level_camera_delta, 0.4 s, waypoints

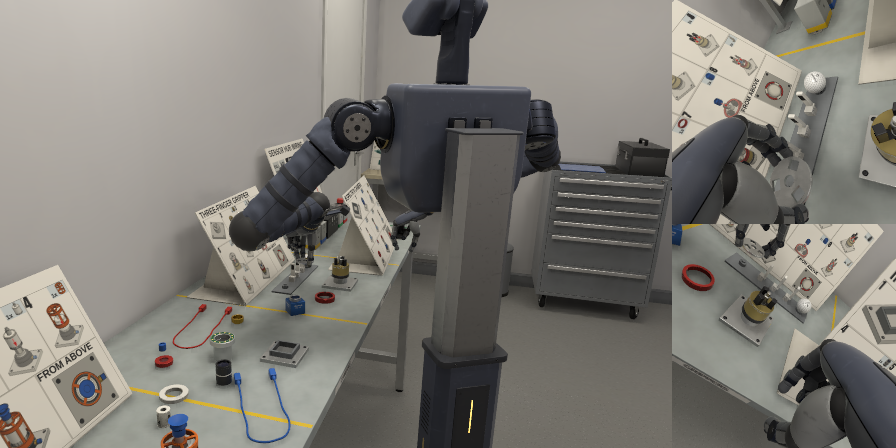R 230 506 1601, 0 100 1, -95 0 30, 16, tips 15 25 124, 15 69 126, 7 43 74, -10 40 66, -21 39 60. L -83 530 1529, -1 100 0, 47 0 -88, 48, tips 15 -14 124, 24 -77 126, 6 -77 126, -10 -42 56, -22 -41 51. Base. Camera 632, 1 26 96, 100 -2 0

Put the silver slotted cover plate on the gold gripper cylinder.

R500500501500500500500t500501500i500499499m500500500r500500500l501500499 L583479541500501501485t500491499i500505499m500505499r500499499l501500500 B500500500
